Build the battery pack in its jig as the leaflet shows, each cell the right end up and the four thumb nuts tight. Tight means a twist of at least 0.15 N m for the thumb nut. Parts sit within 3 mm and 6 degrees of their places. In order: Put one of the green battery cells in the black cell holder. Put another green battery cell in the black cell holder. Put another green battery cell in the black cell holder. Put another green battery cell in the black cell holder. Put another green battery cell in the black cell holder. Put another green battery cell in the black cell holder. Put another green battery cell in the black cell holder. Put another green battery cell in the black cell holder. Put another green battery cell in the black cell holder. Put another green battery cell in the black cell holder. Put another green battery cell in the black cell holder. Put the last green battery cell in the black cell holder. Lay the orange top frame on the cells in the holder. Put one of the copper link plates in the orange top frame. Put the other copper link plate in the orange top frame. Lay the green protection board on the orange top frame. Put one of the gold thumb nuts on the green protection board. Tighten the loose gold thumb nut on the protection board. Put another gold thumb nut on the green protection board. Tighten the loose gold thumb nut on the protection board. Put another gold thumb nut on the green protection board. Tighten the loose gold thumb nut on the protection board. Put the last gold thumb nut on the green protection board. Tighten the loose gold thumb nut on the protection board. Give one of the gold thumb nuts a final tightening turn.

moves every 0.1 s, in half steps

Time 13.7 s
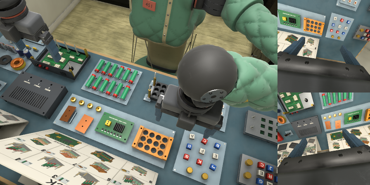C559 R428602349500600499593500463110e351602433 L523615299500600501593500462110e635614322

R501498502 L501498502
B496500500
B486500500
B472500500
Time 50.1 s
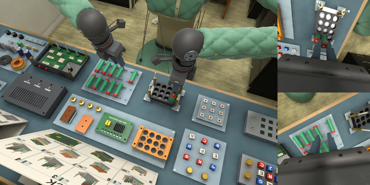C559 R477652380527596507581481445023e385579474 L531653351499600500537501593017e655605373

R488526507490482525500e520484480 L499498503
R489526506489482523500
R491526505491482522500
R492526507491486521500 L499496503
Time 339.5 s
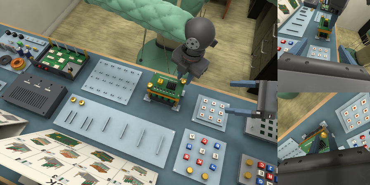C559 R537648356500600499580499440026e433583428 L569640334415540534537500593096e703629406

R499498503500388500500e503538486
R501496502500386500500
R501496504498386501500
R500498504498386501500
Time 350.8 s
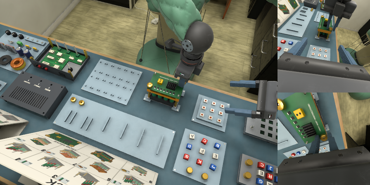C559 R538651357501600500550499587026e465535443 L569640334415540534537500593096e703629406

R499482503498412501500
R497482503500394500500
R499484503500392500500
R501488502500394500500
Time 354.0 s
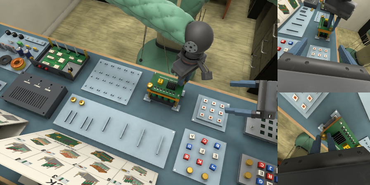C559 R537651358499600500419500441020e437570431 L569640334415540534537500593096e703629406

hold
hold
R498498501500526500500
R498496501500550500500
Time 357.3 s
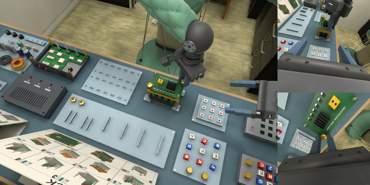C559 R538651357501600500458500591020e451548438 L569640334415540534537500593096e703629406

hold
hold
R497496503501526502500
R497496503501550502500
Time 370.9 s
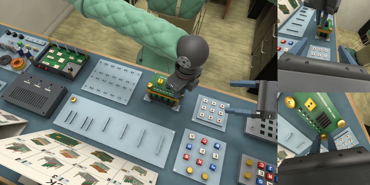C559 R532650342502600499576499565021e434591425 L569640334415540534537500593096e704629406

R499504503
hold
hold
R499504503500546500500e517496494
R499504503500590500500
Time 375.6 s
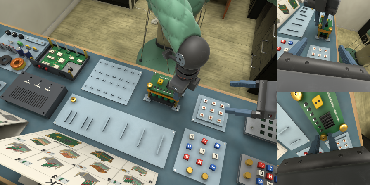C559 R533651343501600500555500584026e476535441 L569640334415540534537500593096e703629406

R494482502500390500500
R497482503500386500500e445552474
R501486502500386500500
R501492504500386500500
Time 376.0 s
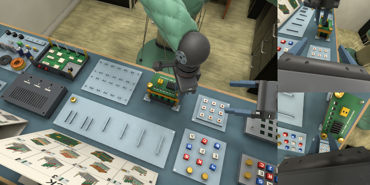C559 R532648343501600500477500597026e463542438 L569640334415540534537500593096e703629406

R499498503500390500500
R499500503500388500500e464560471
R499498503500388500500
R501496504500388500500
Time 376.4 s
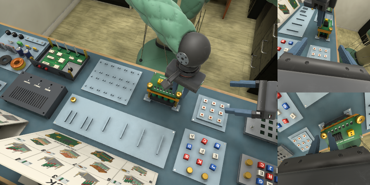C559 R532648343500600501413499550026e453552435 L569640334415540534537500593096e703629406

R500496504499390498500
R501498502499390498500e478556476
R499498503498390501500
R501496504498388501500
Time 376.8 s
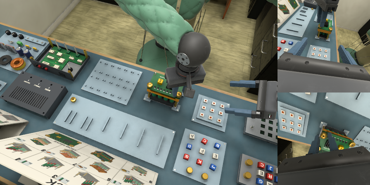C559 R532647343500600500404500472026e446561432 L569640334415540534537500593096e703629406

R500498504500388500500
R499498503500386500500e490556478
R498498501500388500500
R499496503500388500500
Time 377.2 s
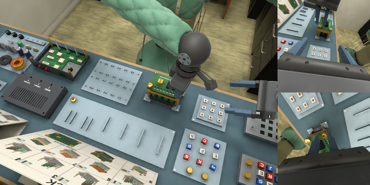C559 R531648343499600500455499411026e441570430 L569640334415540534537500593096e703629406

R499498503500388500500e495548481
R499498503500388500500
R501498502500386500500
R499498503500386500500e501544485
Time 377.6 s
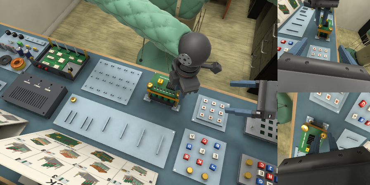C559 R532648343500600499534500406026e438577428 L569640334415540534537500593096e703629406

R499498503500388500500
R499494503500388500500
R499496503499386498500e501540487
R497498503500388500500
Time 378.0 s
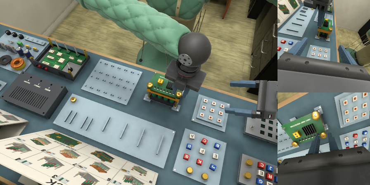C559 R532648342501600499592499461026e436584427 L569640334415540534537500593096e703629406

R499498503498390501500
R501498504498386501500
R499496503500388500500e506532487
R499498503500394500500
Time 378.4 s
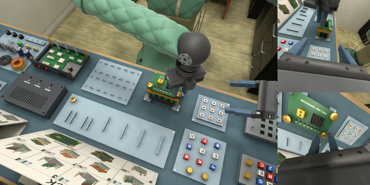C559 R532648342501600499592499539026e435589425 L569640334415540534537500593096e703629406

R499504503500432500500
R500512504500474500500
R500514504
R500512504
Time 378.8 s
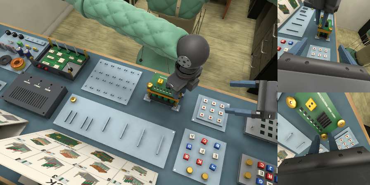C559 R532650343501600500576499565026e434592425 L569640334415540534537500593096e704629406

R499506503
hold
hold
hold
R499496503500500500474
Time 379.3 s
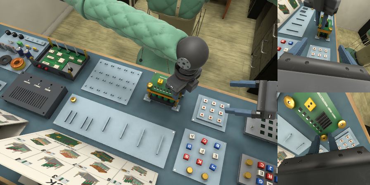C559 R532651343501600500576499565026e434593425 L569640334415540534537500593096e704629406

hold
hold
hold
R499496503498524501500
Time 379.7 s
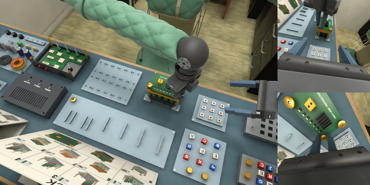C559 R532651343501600500577499564020e434593425 L569640334415540534537500593096e703629406

R499496503500568500500
R499498503500602500500e516486496
R499498503500612500500
R499498503500610500500
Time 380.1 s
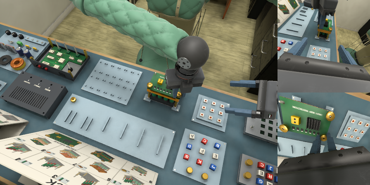C559 R532651343501600499600499499020e435589425 L569640334415540534537500593096e703629406

R499498503500614500500e516484496
R499498503500614500500
R499498503500610500500
R498498501500614500500e520482497
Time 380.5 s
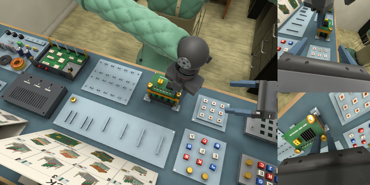C559 R532651343500600499568499427020e436584426 L569640334415540534537500593096e703629406

R498498501500616500500
R498498501500614500500
R496496501500612500500e521478499
R497496503500614500500
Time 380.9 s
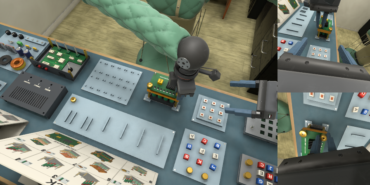C559 R532651343500600500493500400020e438577427 L569640334415540534537500593096e703629406

R497496503500614500500
R497496503500612500500e528474500
R497496503500614500500
R499496503500616500500
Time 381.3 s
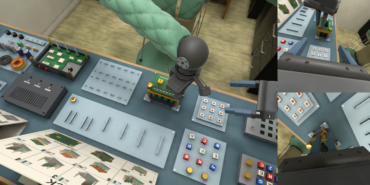C559 R532651343500600500423500437020e441570430 L569640334415540534537500593096e703629406

R499496503501612502500e533470498
R497496503501612502500
R497496503500614500500
R499496503500614500500e540468500
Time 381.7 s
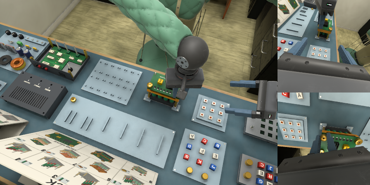C559 R532651343500600500401500514020e446561432 L569640334415540534537500593096e703629406

R500496504502612499500
R500496504502610499500
R500496504502614499500e552468502
R500496504500612500500
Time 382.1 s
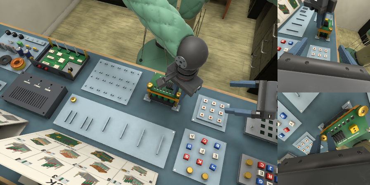C559 R532651343501600500442500581020e454552434 L569640334415540534537500593096e703629406

R500496504501612502500
R500496504501612502500
R500496504502612499500
R501496504502614499500
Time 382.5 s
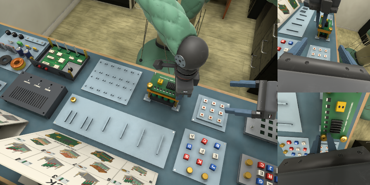C559 R532651343502600500518500598020e464542438 L569640334415540534537500593096e703629406

R501496502502614499500
R501496502500588500500
R499496503500546500500
hold
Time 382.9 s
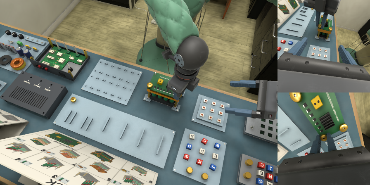C559 R532651343501600500564499577020e473536440 L569640334415540534537500593096e703629406

hold
hold
R501496502500500500515
R501496502500500500506
hold
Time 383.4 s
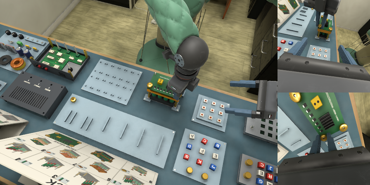C559 R532651343501600500564499577029e474536440 L569640334415540534537500593096e703629406

R499496503
hold
hold
hold
hold
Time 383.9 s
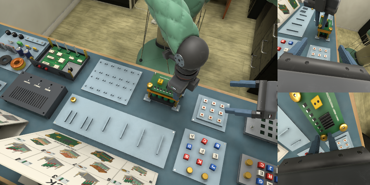C559 R532651343501600500564499577026e473536440 L569640334415540534537500593096e703629406

R499490503500454500500
R499484503500410500500
R496482501500390500500
R499484503498388501500
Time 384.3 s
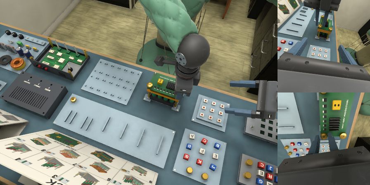C559 R532649343501600501508499600026e465541438 L569640334415540534537500593096e703629406

R501488504498388501500e459554475
R500492504500386500500
R499496503500388500500
R498498501500388500500e466560472
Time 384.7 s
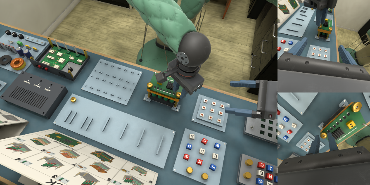C559 R532648343500600501433500574026e454550435 L569640334415540534537500593096e703629406

R499498503500388500500
R501496504500388500500
R501498504499388498500
R499496503499390498500e482554479
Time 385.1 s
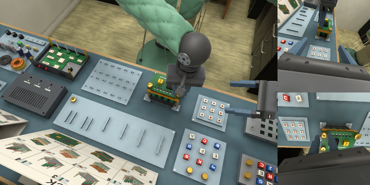C559 R532648343500600501400500501026e447560432 L569640334415540534537500593096e703629406

R497496503498388501500
R500496504498388501500
R501498502500386500500
R498498501500388500500e492552479
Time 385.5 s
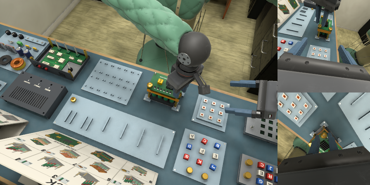C559 R532647343499600500430500429026e442568430 L569640334415540534537500593096e703629406

R499498503500386500500
R500496504500388500500
R499496503500388500500e496546482
R499498503500388500500
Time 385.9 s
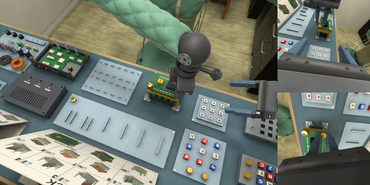C559 R531647343500600500504500400026e439576428 L569640334415540534537500593096e703629406

R499496503500388500500
R499498503500388500500e501544485
R499496503499386498500
R499498503499388498500
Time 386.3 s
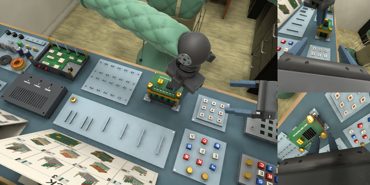C559 R531647343501600499575499434026e436582427 L569640334415540534537500593096e703629406

R497498503498388501500e506536487
R499498503498386501500
R501496504498386501500
R501496504500386500500e510532486
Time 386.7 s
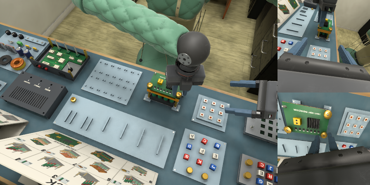C559 R532647342501600499600499510026e435588426 L569640334415540534537500593096e703629406

R501498504500388500500
R499498503500394500500
R499504503498432501500
R499510503
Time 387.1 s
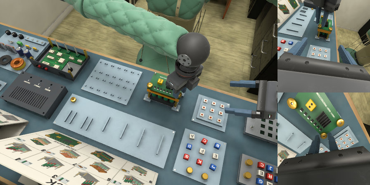C559 R532648343501600499576499565026e434593425 L569640334415540534537500593096e703629406

R501514502500496500500
R498512501
R499506503
R499500503
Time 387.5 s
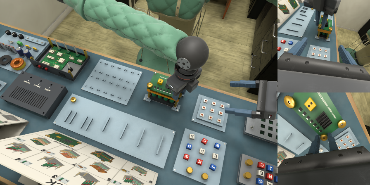C559 R532651342501600500576499565026e434594425 L569640334415540534537500593096e703629406

hold
hold
R499496503500500500474
hold
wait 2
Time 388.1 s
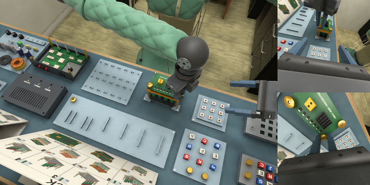C559 R532651342501600500576499565021e434594425 L569640334415540534537500593096e703629406

hold
hold
R499496503500524500500
R499496503500568500500e513492495
R499496503500602500500
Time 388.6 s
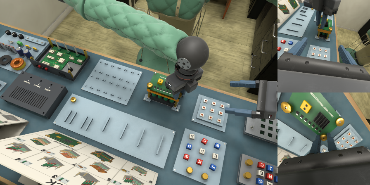C559 R532651342501600500588499547020e434593425 L569640334415540534537500593096e703629406

R499496503500610500500
R499496503500614500500
R499496503500614500500e518482497
R499496503500612500500
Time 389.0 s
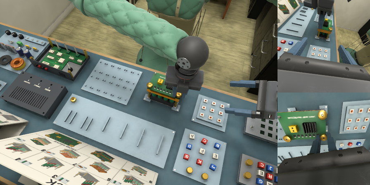C559 R532651342501600499595499469020e435588426 L569640334415540534537500593096e703629406

R499496503500614500500
R500496504500614500500e518480496
R500496504500614500500
R500496504500612500500
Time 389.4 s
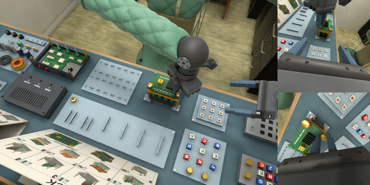C559 R531651343500600499542499409020e437582427 L569640334415540534537500593096e703629406

R500496504500612500500e522480496
R500496504500614500500
R500496504500612500500
R500496504500614500500e525478499
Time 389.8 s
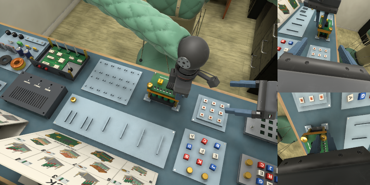C559 R531651343499600499463499407020e439576428 L569640334415540534537500593096e704629406

R500496504500612500500
R501496502500614500500e530474500
R501496502500612500500
R501496502499610498500e532472499
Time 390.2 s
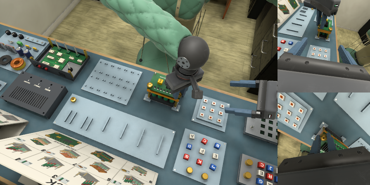C559 R532651343499600500407499463020e443568430 L569640334415540534537500593096e703629406

R501496502499612498500
R499496503500612500500
R499496503500616500500
R499496503500612500500e541468502
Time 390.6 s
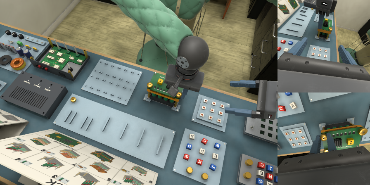C559 R532651343500600500409500542020e448559432 L569640334415540534537500593096e703629406

R499496503500612500500
R499496503500612500500
R499496503500614500500
R499496503500616500500e556468502
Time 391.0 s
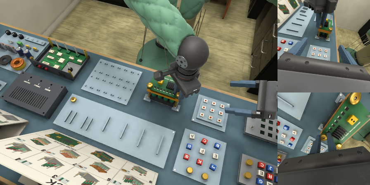C559 R532651343501600500467500595020e455550435 L569640334415540534537500593096e703629406

R499496503500616500500
R499496503500610500500
R499496503500612500500
R499496503500588500500
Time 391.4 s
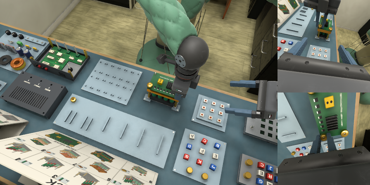C559 R532651343501600500547500588020e466540438 L569640334415540534537500593096e703629406

R499496503500546500500
hold
hold
hold
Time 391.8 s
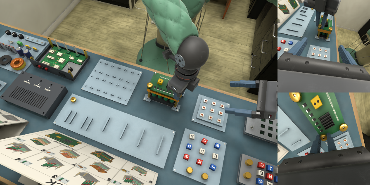C559 R532651343501600500564499577020e470538439 L569640334415540534537500593096e703629406

R499496503500500500515
R499496503500500500506
hold
hold
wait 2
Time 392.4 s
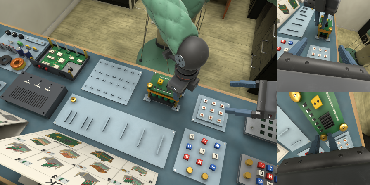C559 R532651343501600500564499577026e469538439 L569640334415540534537500593096e703629406

hold
hold
R500490504500454500500
R500484504500408500500
R497480503500388500500
